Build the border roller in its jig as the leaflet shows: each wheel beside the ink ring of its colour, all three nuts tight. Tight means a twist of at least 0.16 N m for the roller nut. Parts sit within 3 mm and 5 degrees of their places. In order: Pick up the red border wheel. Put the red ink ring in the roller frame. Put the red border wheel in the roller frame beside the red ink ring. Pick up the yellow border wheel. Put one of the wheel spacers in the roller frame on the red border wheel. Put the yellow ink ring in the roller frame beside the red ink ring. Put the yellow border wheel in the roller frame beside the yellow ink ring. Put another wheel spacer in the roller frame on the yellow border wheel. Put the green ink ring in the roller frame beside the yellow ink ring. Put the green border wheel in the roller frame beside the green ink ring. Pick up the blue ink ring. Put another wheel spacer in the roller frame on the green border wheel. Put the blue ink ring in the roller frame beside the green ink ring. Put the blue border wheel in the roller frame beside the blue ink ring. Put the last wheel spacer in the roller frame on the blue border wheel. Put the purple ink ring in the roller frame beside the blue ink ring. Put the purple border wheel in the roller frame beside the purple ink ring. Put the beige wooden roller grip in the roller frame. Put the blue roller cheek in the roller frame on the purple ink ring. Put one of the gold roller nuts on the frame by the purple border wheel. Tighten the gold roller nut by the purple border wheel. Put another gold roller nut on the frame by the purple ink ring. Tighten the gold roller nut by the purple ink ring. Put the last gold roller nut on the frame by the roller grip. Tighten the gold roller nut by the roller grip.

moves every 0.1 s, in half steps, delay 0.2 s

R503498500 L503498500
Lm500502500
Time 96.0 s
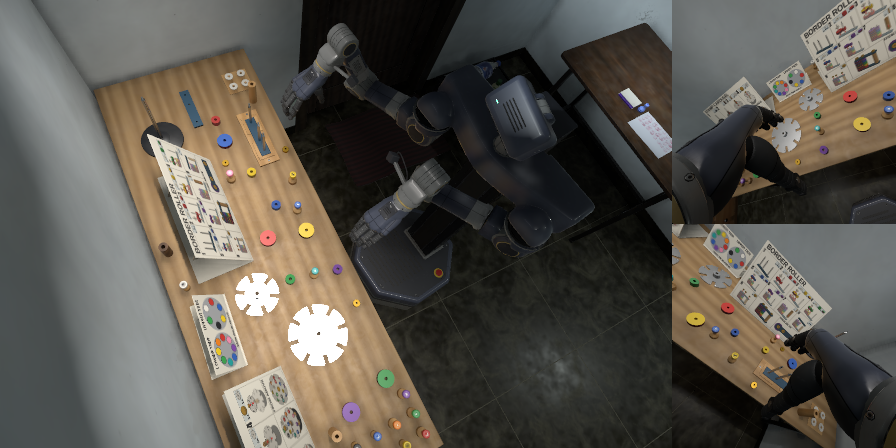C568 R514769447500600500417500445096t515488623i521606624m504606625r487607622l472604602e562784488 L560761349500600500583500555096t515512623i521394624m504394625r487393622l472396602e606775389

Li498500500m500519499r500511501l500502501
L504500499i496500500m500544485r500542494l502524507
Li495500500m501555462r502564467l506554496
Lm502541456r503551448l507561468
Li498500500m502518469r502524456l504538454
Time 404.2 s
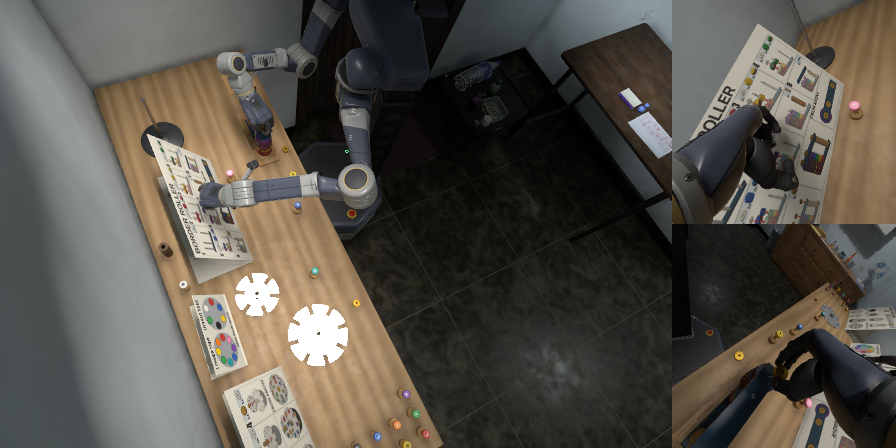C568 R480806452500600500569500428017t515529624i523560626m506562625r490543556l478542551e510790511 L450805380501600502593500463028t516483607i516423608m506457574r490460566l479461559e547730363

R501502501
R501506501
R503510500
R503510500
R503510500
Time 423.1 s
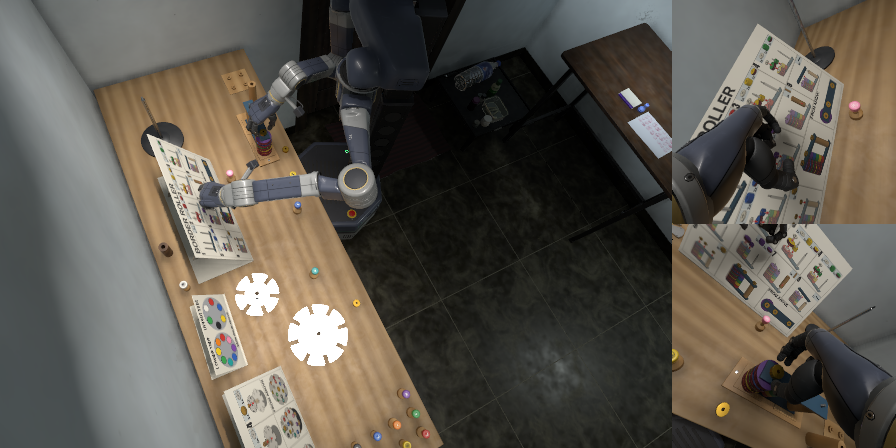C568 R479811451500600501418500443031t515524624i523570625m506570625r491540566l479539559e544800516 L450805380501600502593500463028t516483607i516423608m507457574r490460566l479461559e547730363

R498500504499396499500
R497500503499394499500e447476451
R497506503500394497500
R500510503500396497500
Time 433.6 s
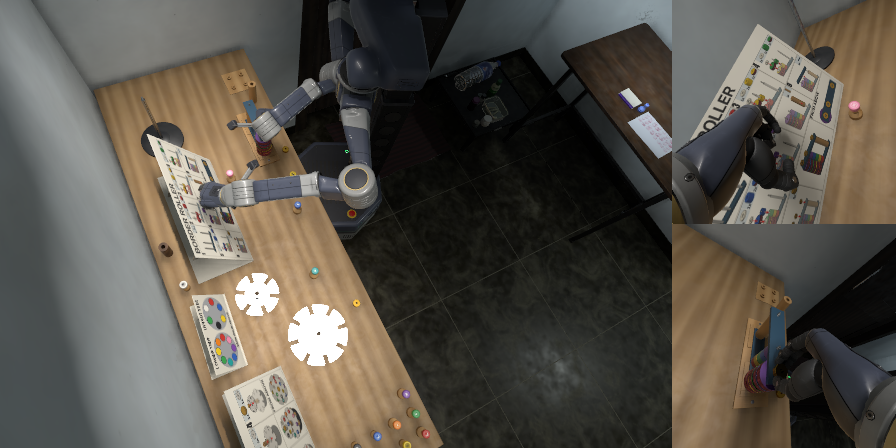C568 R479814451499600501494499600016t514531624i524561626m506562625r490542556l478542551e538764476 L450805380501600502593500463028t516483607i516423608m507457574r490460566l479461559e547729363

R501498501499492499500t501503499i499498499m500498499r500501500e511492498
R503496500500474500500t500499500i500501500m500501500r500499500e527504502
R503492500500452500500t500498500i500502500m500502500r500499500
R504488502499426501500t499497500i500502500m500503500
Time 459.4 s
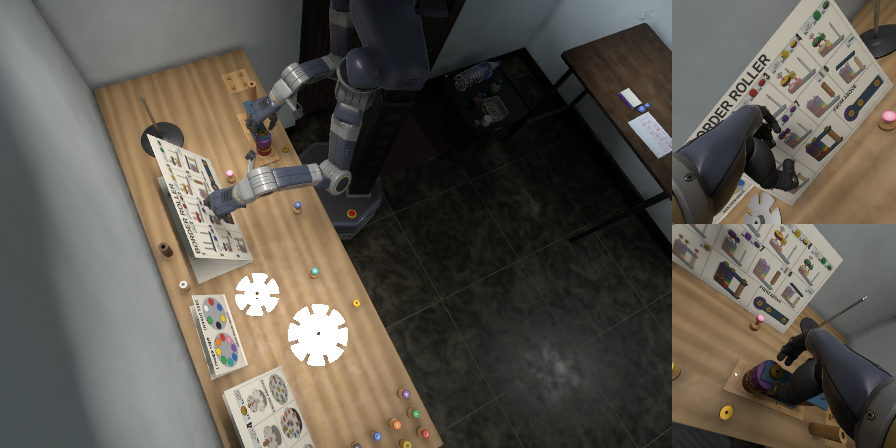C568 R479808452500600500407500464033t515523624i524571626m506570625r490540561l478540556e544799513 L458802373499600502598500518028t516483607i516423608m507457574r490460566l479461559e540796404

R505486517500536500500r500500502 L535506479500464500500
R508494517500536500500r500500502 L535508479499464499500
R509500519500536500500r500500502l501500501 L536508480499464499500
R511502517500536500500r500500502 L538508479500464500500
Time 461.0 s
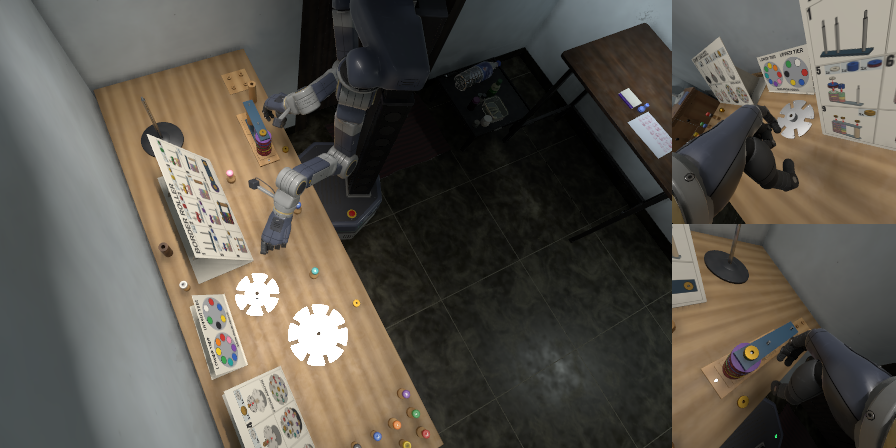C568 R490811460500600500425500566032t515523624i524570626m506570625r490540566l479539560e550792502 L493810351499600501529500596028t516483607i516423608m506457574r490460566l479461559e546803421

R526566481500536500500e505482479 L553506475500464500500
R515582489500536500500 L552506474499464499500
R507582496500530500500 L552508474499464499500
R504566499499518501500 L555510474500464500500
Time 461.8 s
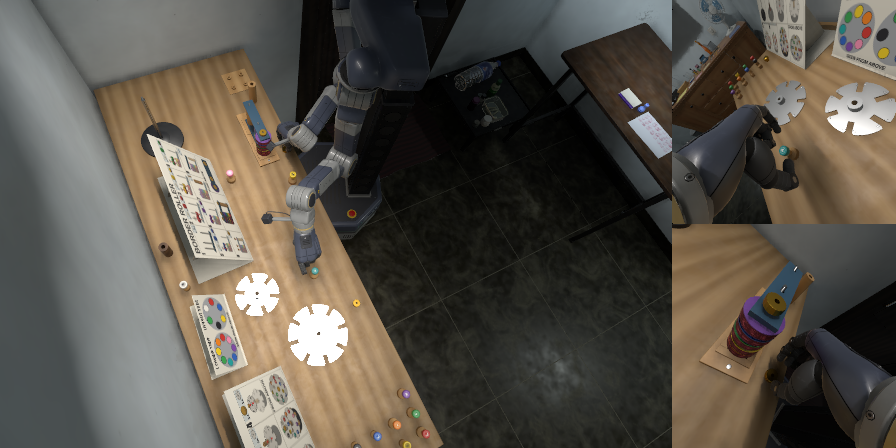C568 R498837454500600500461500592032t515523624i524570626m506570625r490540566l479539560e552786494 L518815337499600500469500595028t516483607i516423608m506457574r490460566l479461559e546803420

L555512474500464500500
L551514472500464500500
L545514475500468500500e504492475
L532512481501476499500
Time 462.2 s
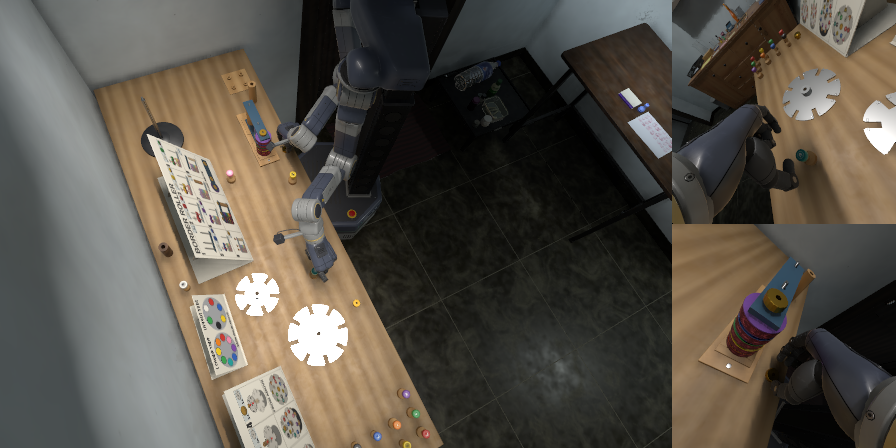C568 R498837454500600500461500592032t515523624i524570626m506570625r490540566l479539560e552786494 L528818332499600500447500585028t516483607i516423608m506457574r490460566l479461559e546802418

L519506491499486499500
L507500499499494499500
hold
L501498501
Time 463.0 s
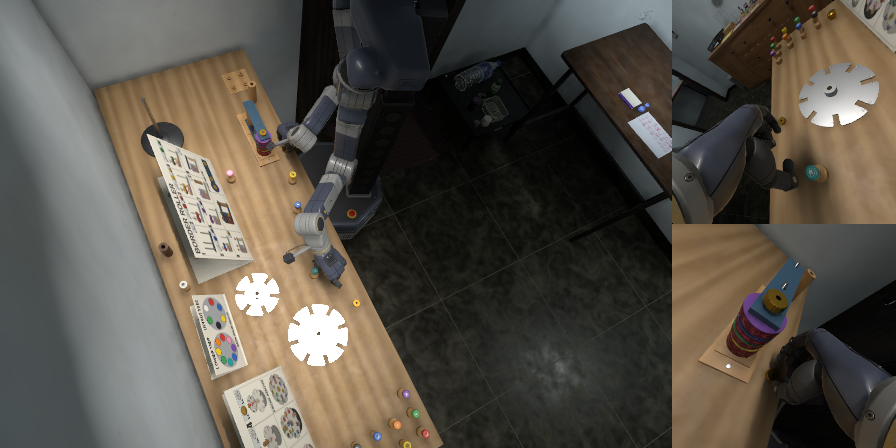C568 R498837454500600500461500592032t515523624i524570626m506570625r490540566l479539560e552786494 L536821327500600500431500573028t516483607i516423608m507457574r490460566l479461559e546801413

R503532503
R501524501
R501510501
hold
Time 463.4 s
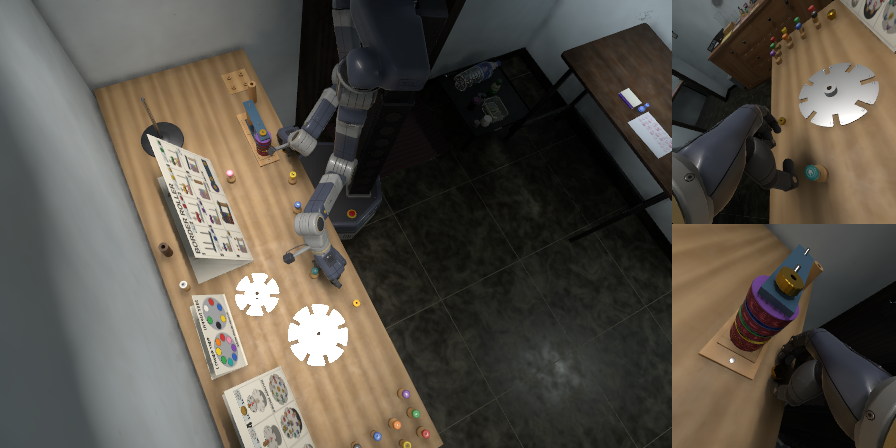C568 R499844454500600500460500592039t515520624i524574626m506574625r490540566l479539560e551787495 L536821327500600500431500573028t516483607i516423608m507457574r490460566l479461559e546801413

hold
hold
R501500501
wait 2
Rt500506500i500494500m500495500
hold
R503498503t500506500i500493500m500495500
Rt500505500i500493500m500495500
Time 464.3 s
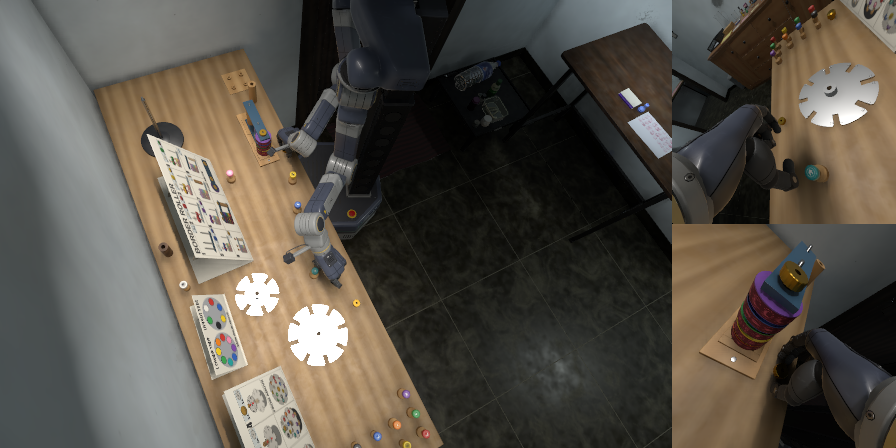C568 R499845454500600500460500592034t515523624i524572626m506571625r490540566l479539560e551787495 L536821327500600500431500573028t516483607i516423608m506457574r490460566l479461559e546801413

Rt500504500i500494500m500495500
R501500501t500504500i500493500m500495500
Rt500504500m501495500
Rt500499500i500498499m501495500
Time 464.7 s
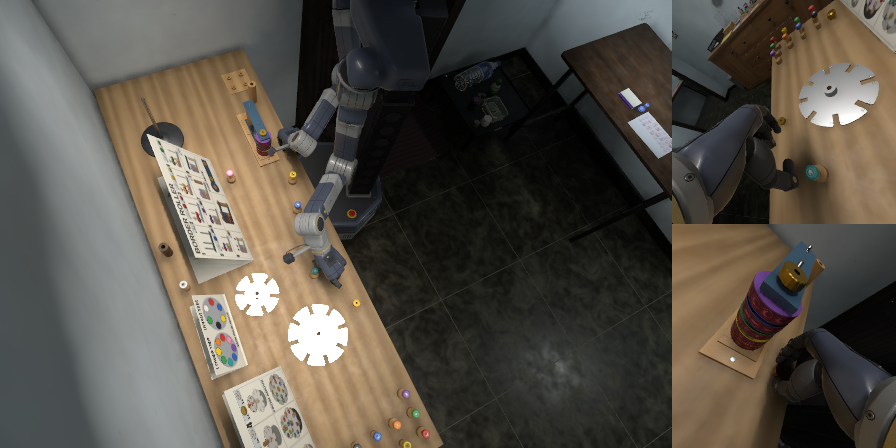C568 R499845454500600500460500592021t515528624i524564626m506565625r490540566l479539560e551787495 L536821327500600500431500573028t516483607i516423608m506457574r490460566l479461559e546801413

Rm500495500
Rt501506499i499494499m500499499l500500499
Rt501513497i499493499m499498498r500500498l500501498
Rr500500497l501500497
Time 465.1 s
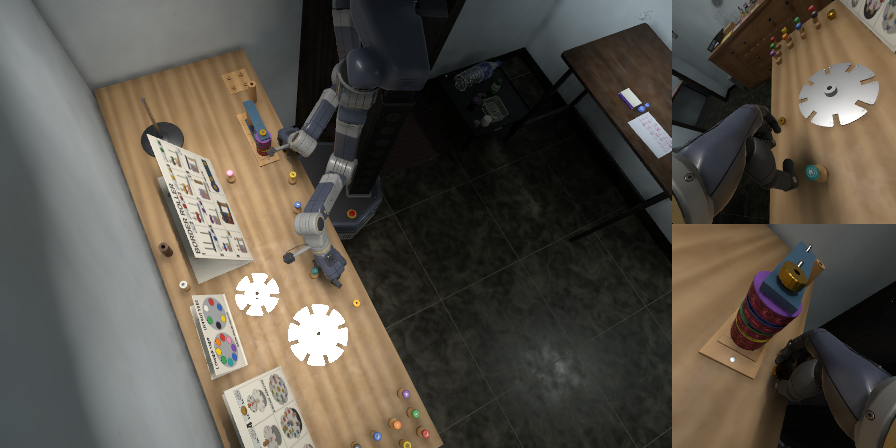C568 R499845454500600500460500592020t514527625i524562625m506561626r490540566l479539560e551787495 L536821327500600500431500573028t516483607i516423608m506457574r490460566l479461559e546801413

Rt502513497i499493498m500497499l501501497
Rr500500497
Rm500496499r500500497l501500498
Rt502514496i498492497m500496498l500500498
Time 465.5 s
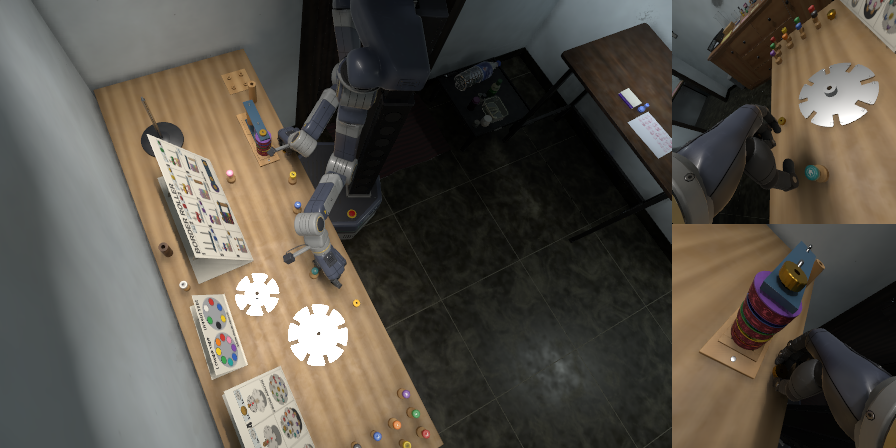C568 R499844453500600500460500592017t514529625i524561626m506561625r490540563l479540557e551787495 L536821327500600500431500573028t516483607i516423608m506457574r490460566l479461559e546801413

Rt503515496i498491497m500495498r500500497l500500498
Rl500500498
Rr500501497l500501498
R501488504l500501498
R500464506500496500500t502510497i499493498m500498499r500501498l500501498
R497438511500488500500
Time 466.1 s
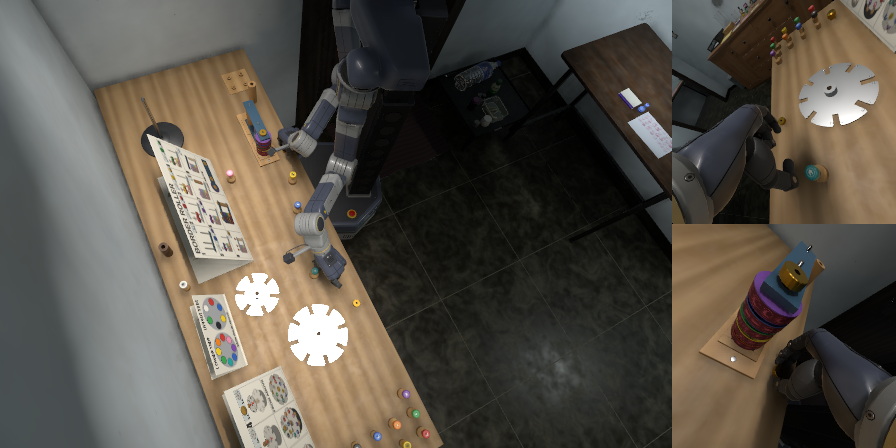C568 R499844454500600500460500592017t515530625i524561626m507561625r490541558l479540553e551787495 L536821327500600500431500573028t516483607i516423608m506457574r490460566l479461559e546801413

R492418521500478500500t502511497r499501499l500501499e519510518
R489412526501470501500
R488420528501466501500t502513497i498492498m499496499
R483432526500464500500t502514496i498491497m499496498r500501499
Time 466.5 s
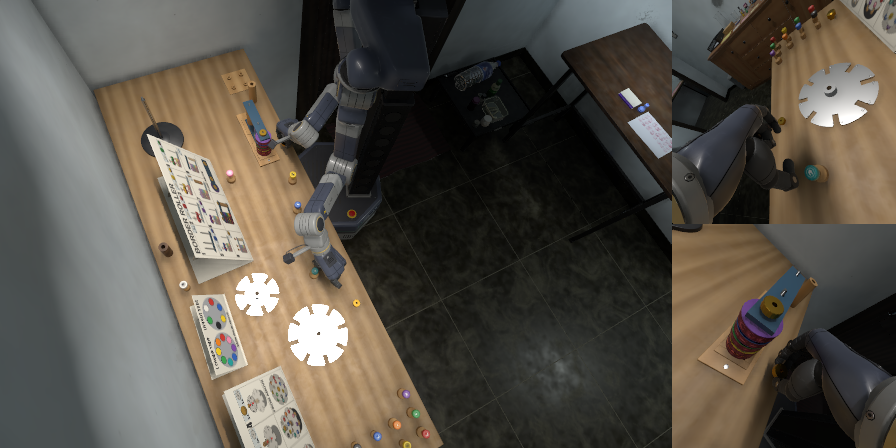C568 R498832456500600500451500587017t515529624i524561626m507561625r490541557l478541551e553788498 L536821327500600500431500573028t516483607i516423608m506457574r490460566l479461559e546801413

R482442525500464500500t502514496m500495498
R483452523501462501500i498490497r500501499
R483462523501462501500
R485468522500464500500
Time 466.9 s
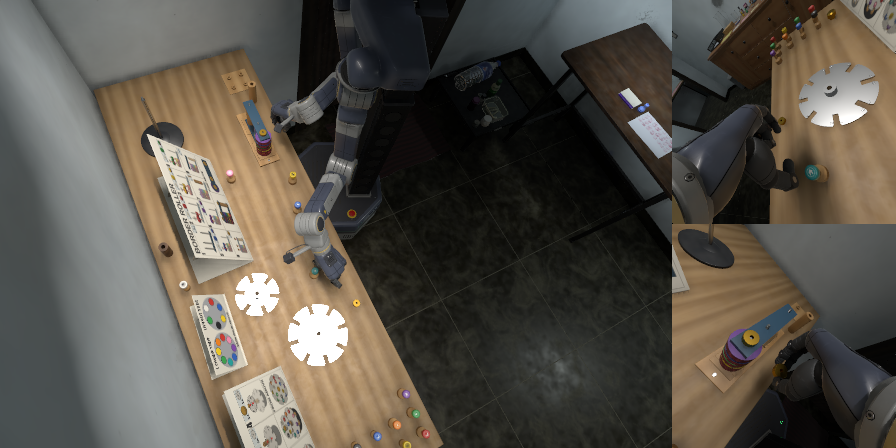C568 R493815462500600500427500568017t515530624i524562626m506561625r490543556l478542551e553794505 L536821327500600500431500573028t516483607i516423608m506457574r490460566l479461559e546801413

R485472522500464500500
R485476522500462500500
R485480519500462500500t502513497i499491497m499496499
R485484519500464500500t502514496i499490497
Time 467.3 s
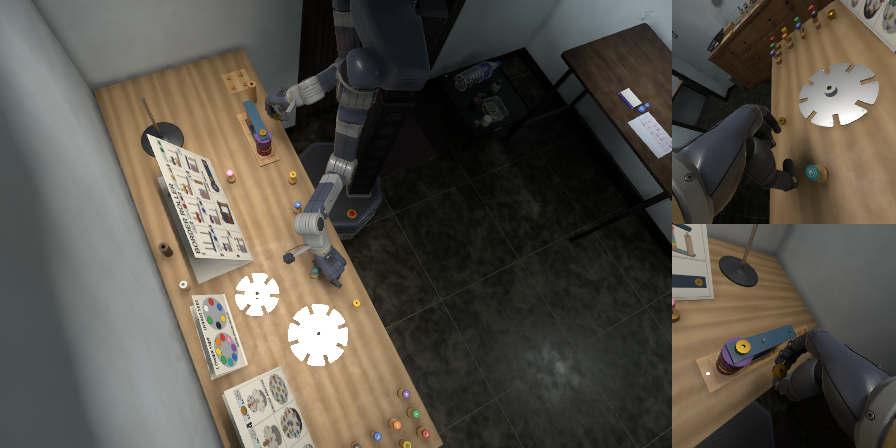C568 R490809466500600500412500548017t515530624i524562626m507561625r490543556l478542551e552797510 L536821327500600500431500573028t516483607i516423608m506457574r490460566l479461559e546801413

R485490519500464500500t502512497i499491497m500497499e482516533
R485492519500464500500t502510498i498492498m500498499
R487492518499464501500
R488494517499462501500
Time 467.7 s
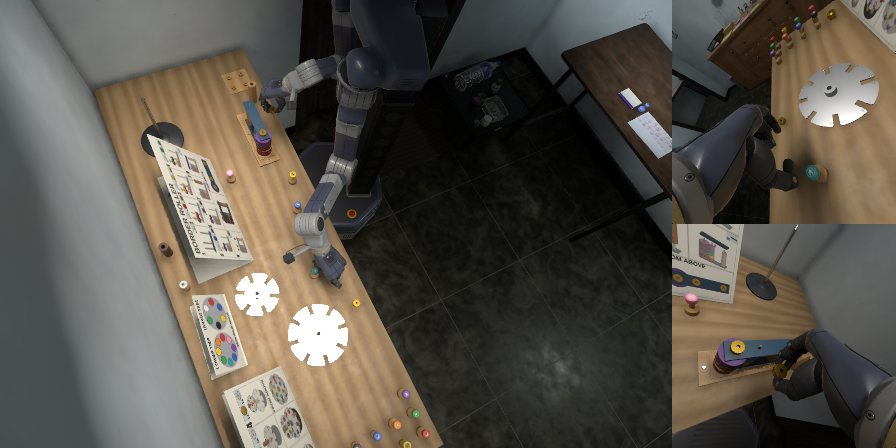C568 R486805470500600500402500520017t514530624i525561626m506561625r490543556l478542551e548800517 L536821327500600500431500573028t516483607i516423608m506457574r490460566l479461559e546801413

R487496515500462500500t502511497m500497499
R488496514500464500500t503512497
R491494511500464500500i499491497
R491496511500464500500
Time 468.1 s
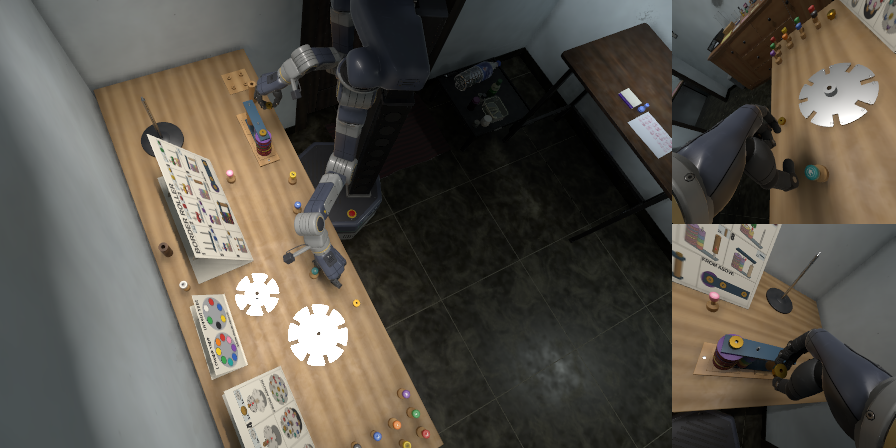C568 R482804473500600500401500488017t514530625i524562627m506561625r490543556l478542551e545803525 L536821327500600500431500573028t516483607i516423608m506457574r490460566l479461559e546801413

R490496509499464501500
R490496507499462501500t502514496i498491497m500496498
R491496505500462500500
R493498504500464500500i498490497
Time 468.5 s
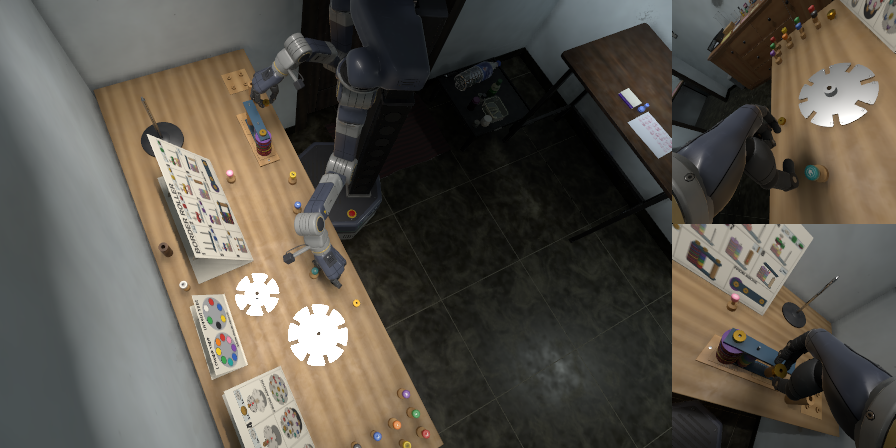C568 R480803475500600500408500460017t515530625i525561626m506561625r490543556l478542551e544804528 L536821327500600500431500573028t516483607i516423608m506457574r490460566l479461559e546801413

R493498501500464500500t502514496
R493498501500462500500
R494498500499462501500
R496498498499464501500
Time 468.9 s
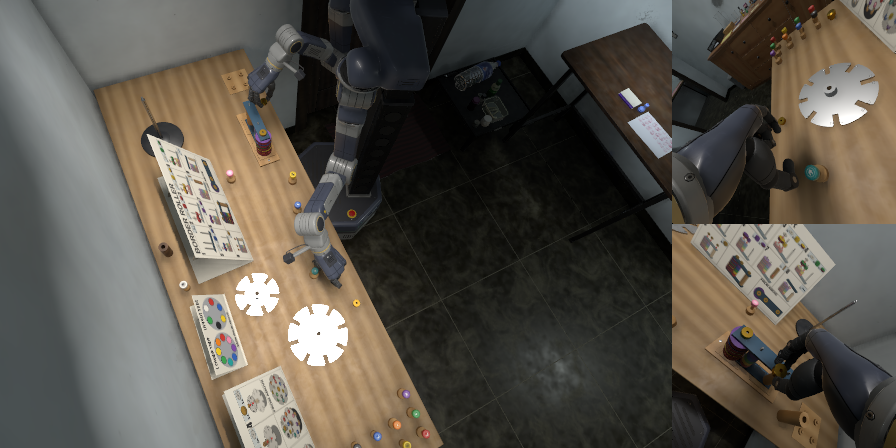C568 R478803475500600501424500435016t515530625i525561626m506561625r490543556l478542551e542803526 L536821327500600500431500573028t516483607i516423608m506457574r490460566l479461559e546801413

R496498498499464499500e488492470
R496498496499464499500
R498498491500462500500
R498500491500462500500
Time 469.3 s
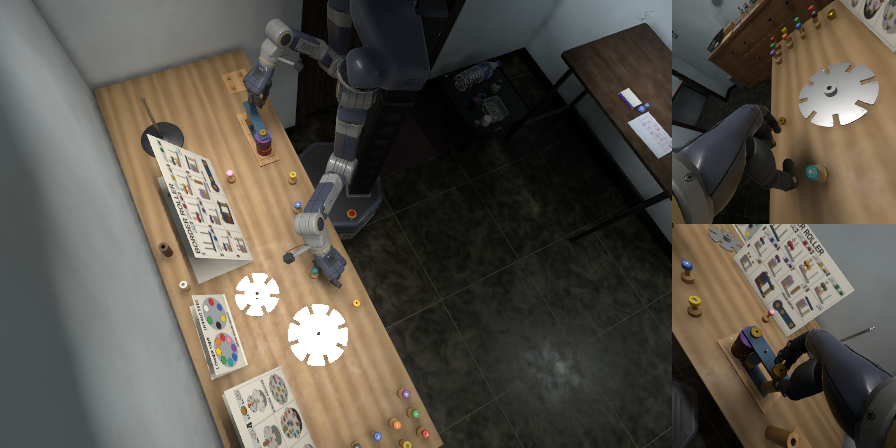C568 R476803474500600500445500416016t515530625i525561626m506561625r490543556l478542551e539802521 L536821327500600500431500573028t516483607i516423608m506457574r490460566l479461559e546801413

R499500490500464500500
R500498489500464500500
R500498489500462500500
R500500489500462500500
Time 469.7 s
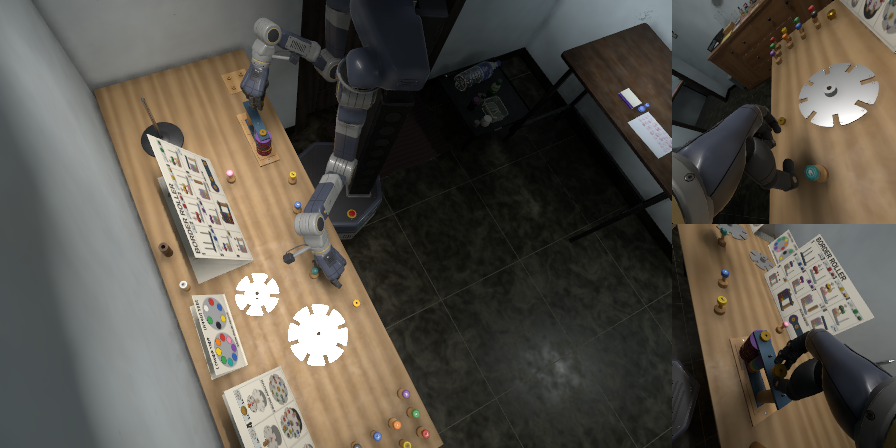C568 R475803472500600500472500404016t515530625i525561626m506561625r490543556l478542551e534800516 L536821327500600500431500573028t516483607i516423608m506457574r490460566l479461559e546801413

R502500487500464500500
R502500487500464500500
R500500489500464500500t504514496
R500500489500464500500e475482476
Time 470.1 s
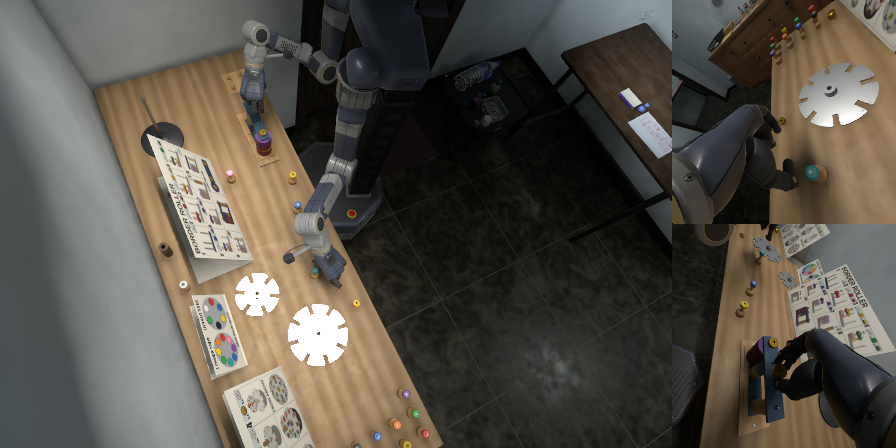C568 R475803468500600501500501400016t515530625i525561626m506561625r490543556l478542551e528797512 L536821327500600500431500573028t516483607i516423608m506457574r490460566l479461559e546801413

R500498489500462500500e475482476
R499498487497462500500e463488496
R499498487497464500500e448498526
R502498490500464500500t502514496i497489496m500497499e440498541
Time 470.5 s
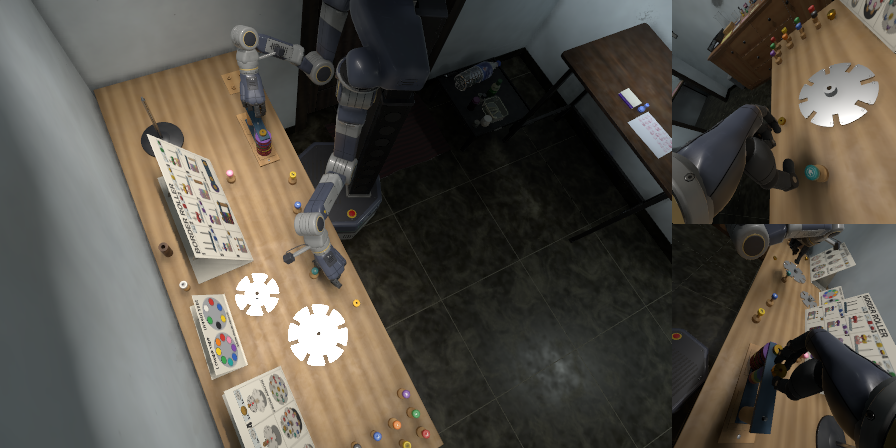C568 R475803465500600500529500404016t516530625i525562626m506561625r490543556l478542551e522794508 L536821327500600500431500573028t516483607i516423608m506457574r490460566l479461559e546801413

R502500493500464500500e442494537
R502502493500472500500e455492525
R503500497500486500500
R503498500
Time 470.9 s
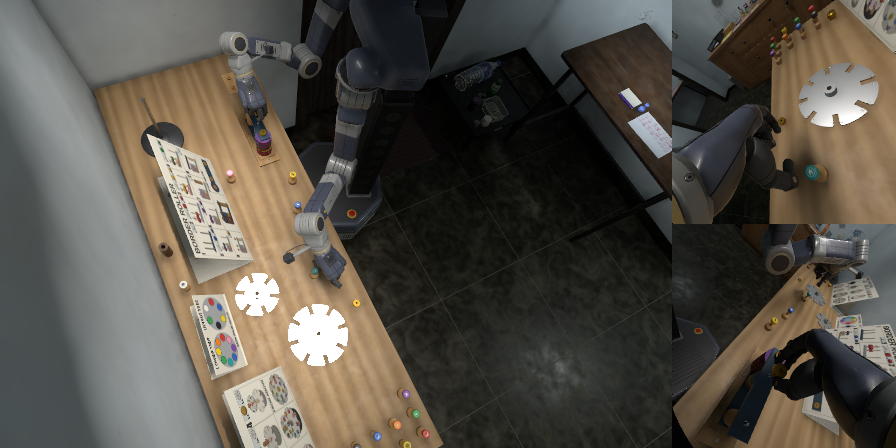C568 R475803463500600501554501416016t515530625i525562626m506561625r490543556l478542551e510793516 L536821327500600500431500573028t516483607i516423608m506457574r490460566l479461559e546801413

hold
hold
R501498499499486499500e480492511
R500502497500474500500e464486517
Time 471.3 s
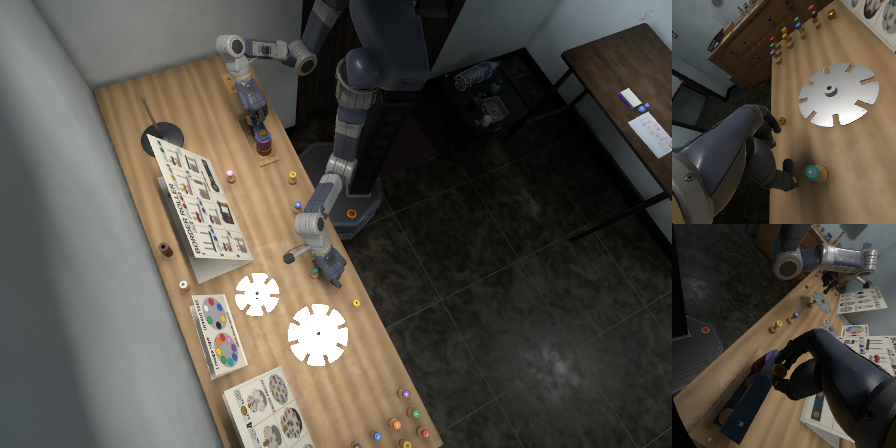C568 R475803462500600501558501418016t515530625i524562626m506561625r490543556l478542551e509793516 L536821327500600500431500573028t516483607i516423608m506457574r490460566l479461559e546801413

R500512500500480500500
R501518501500490500500
R503512503
hold
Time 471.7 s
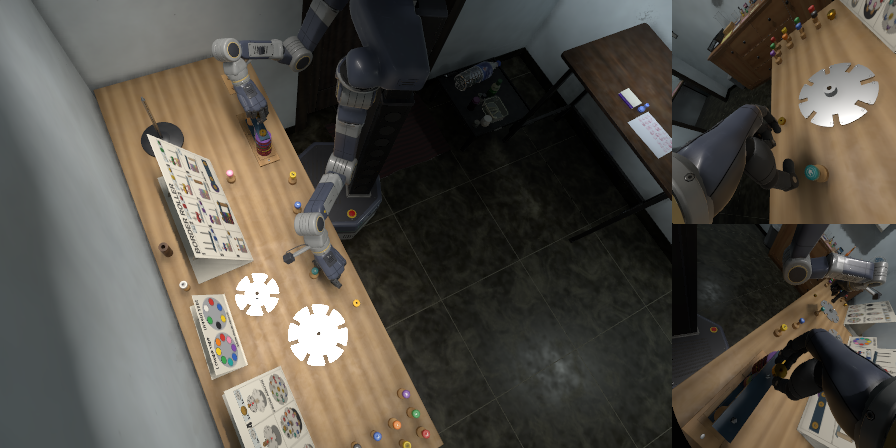C568 R475805462500600500568500427016t515530625i524562626m506561625r490543556l478542551e505791519 L535821327500600500431500573028t516483607i516423608m506457574r490460566l479461559e546801413

hold
hold
hold
R501502501
R501506501
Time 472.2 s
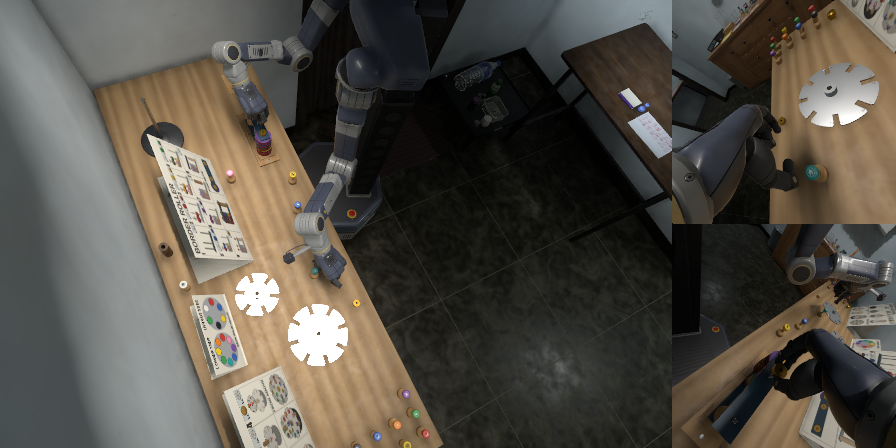C568 R475806462500600501569501427016t515530625i524562626m506561625r490543556l478542551e505791519 L536821327500600500431500573028t516483607i516423608m506457574r490460566l479461559e546801413

R501510501
R500510503
R499510501
R499510501497500500500
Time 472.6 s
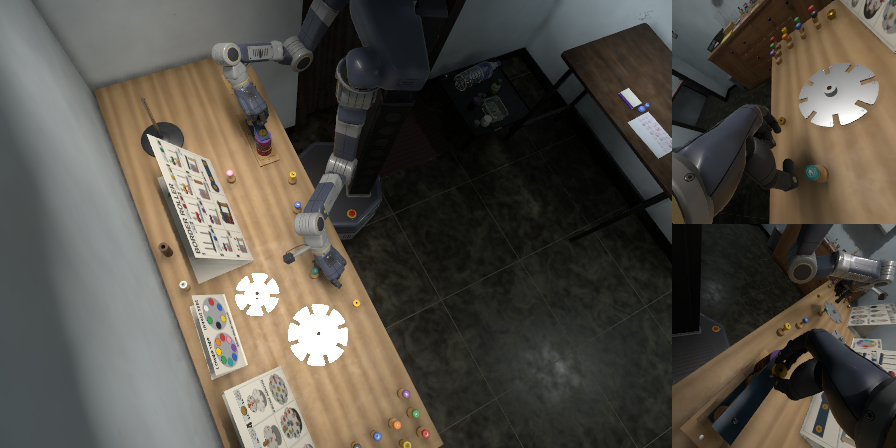C568 R474808462500600501569501427016t515530625i524562626m506561625r490543556l478542551e506792519 L536821327500600500431500573028t516483607i516423608m506457574r490460566l479461559e546801413

R500508503
R500508503
R501508501
R501508501
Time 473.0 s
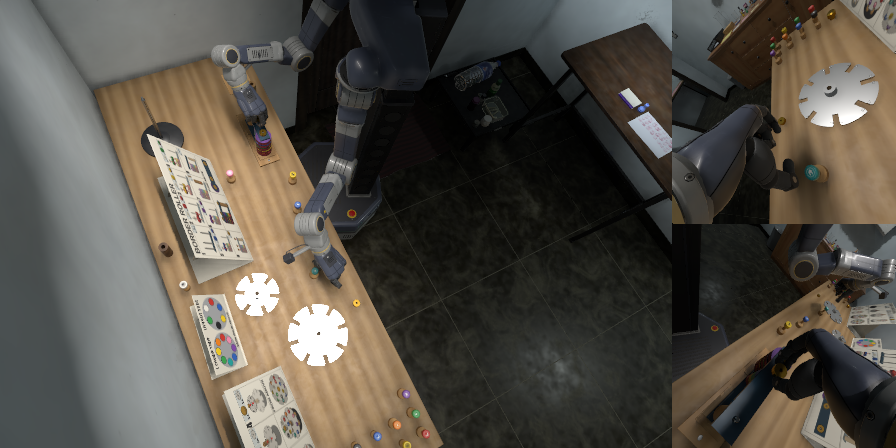C568 R474810462500600500569500427016t515530625i524562626m506561625r490543556l478542551e506792520 L536821327500600500431500573028t516483607i516423608m506457574r490460566l479461559e546801413

R503506500
R503506500
R504506502
R501508501
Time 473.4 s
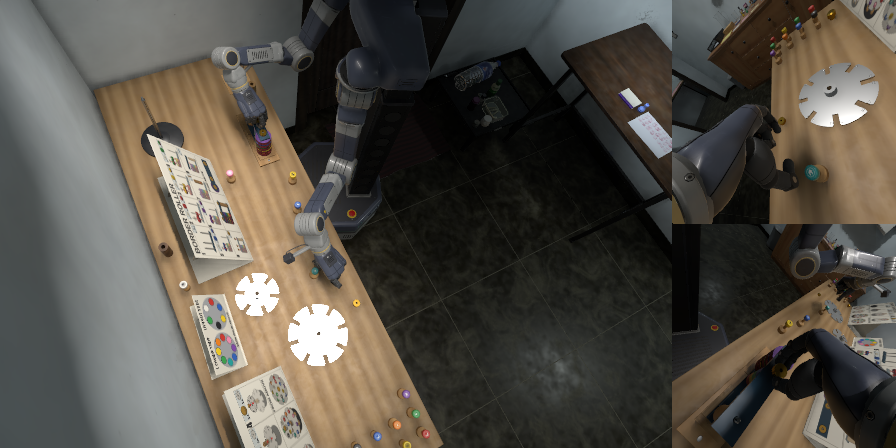C568 R474812461500600500569500427016t515530625i524562626m506561625r490543556l478542551e507793520 L536821327500600500431500573028t516483607i516423608m506457574r490460566l479461559e546801413

R501504501t501514496m500498500
hold
hold
hold
